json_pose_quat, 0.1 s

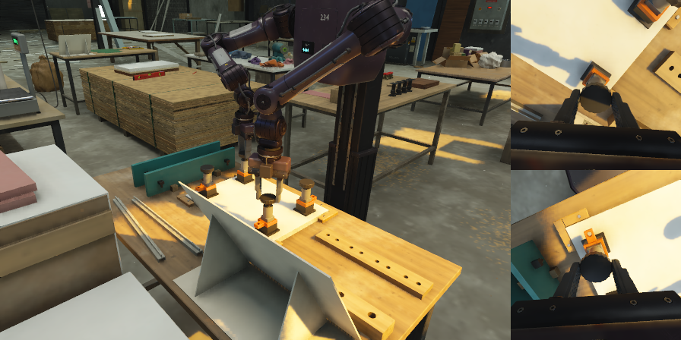R 319 -145 133, 0 0 -100, 16 99 0, 46. L 446 176 133, 0 0 -100, -62 79 0, 47. Base. Camera 988 887 625, -52 -75 -42, -82 57 1
{"right": {"position": [0.319, -0.145, 0.133], "rotation": [0.001, 0.078, 0.997, 0.000], "gripper": 0.046}, "left": {"position": [0.446, 0.176, 0.133], "rotation": [0.001, -0.326, 0.946, -0.001], "gripper": 0.047}, "base": [0.000, 0.000, 0.000]}

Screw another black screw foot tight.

{"right": {"position": [0.319, -0.144, 0.133], "rotation": [0.001, 0.077, 0.997, -0.001], "gripper": 0.060}, "left": {"rotation": [0.000, -0.329, 0.944, -0.001], "gripper": 0.061}}
